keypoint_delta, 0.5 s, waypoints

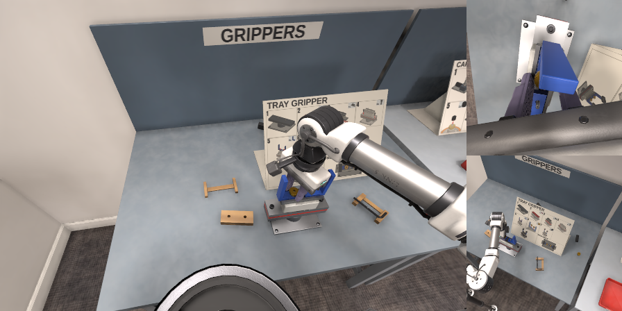R 163 483 313, -1 100 0, -56 0 83, 30. Base. Camera 625, 0 74 68, 100 0 0

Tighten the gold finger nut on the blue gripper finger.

R500501500508500518493500481 B500500500
